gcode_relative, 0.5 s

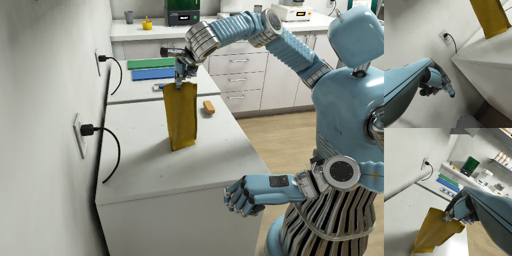R 641 -154 238, 17 0 -99, -4 -100 -1, 0, tips 17 75 127, 19 91 126, 7 71 70, -10 64 57, -22 63 50. L 549 241 63, 16 -5 -99, -92 34 -17, 8, tips 17 -66 127, 16 -112 128, 6 -70 81, -9 -63 72, -20 -61 63. Camera 766 667 600, -17 -82 -54, -98 20 0

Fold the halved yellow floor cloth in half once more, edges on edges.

T1 G91 G1 X-0.6 Y1.5 Z11.2
T1 M100 (middle) 1.0 -1.5 -0.6
T2 G91 G1 X0.1 Y-0.2 Z0.0 A0.0 B0.0 C0.0 S7.0
